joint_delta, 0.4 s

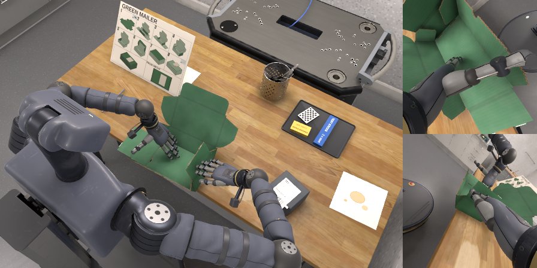R joints 64 65 -94 105 120 -44 -76, 406 -202 833, 0 14 -99, -3 99 14, 28, tips 55 104 74, 26 141 100, 5 152 104, -18 145 97, -40 123 85. L joints 52 40 -79 105 62 -72 -20, 424 141 779, -4 42 -91, -13 90 42, 96, tips 123 -3 33, 27 -143 97, 5 -161 91, -17 -145 97, -39 -123 85. Torso joints 707. Base. Camera -102 -491 2063, 45 32 -83, 59 -81 0

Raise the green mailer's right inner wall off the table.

R497508509485511482480501i501502497m499502497r500499501l500501500 L505485486486496473500500t500503498i499501502m506509512r499501501 B500500500
